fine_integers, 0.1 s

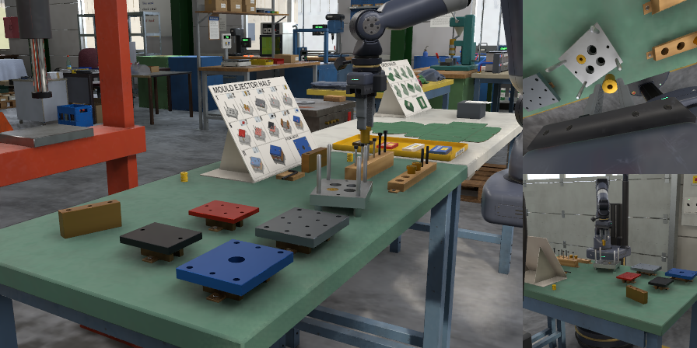R 421 260 1048, -1 -1 -100, -8 -100 1, 27. Base. Camera -66 1542 1252, 50 -83 -23, -86 -51 -1
42050,25988,104791,31276,-1237,-102,2719,0,0,0

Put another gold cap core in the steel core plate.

42661,30215,102175,31388,-1353,-76,1814,-1,-7,-1
